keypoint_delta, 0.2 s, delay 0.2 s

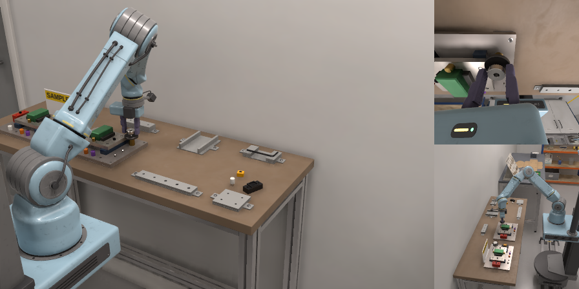R -266 675 1506, 0 100 0, 95 0 -31, 34. Base. Camera 743, 0 43 90, 100 0 0

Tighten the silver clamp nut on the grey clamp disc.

R497500500532500490467500511
